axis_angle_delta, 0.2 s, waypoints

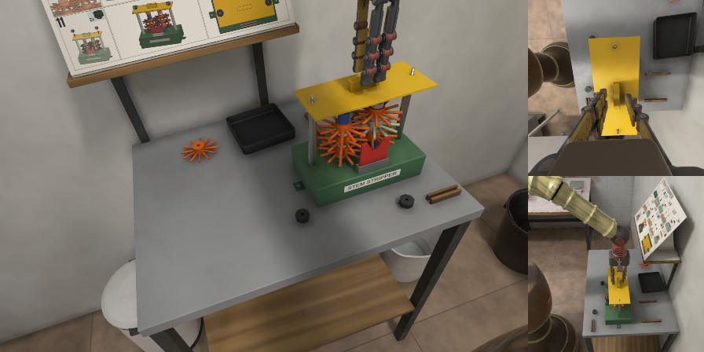R 616 -13 257, 0 0 -100, 100 7 0, 36. Base. Camera 125 263 545, 70 -9 -71, -24 -97 -11

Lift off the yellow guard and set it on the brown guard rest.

position: 0.0 0.0 -1.6; rotation: -0.66 -0.74 -0.08 0.5
base: 0.0 0.0 0.0
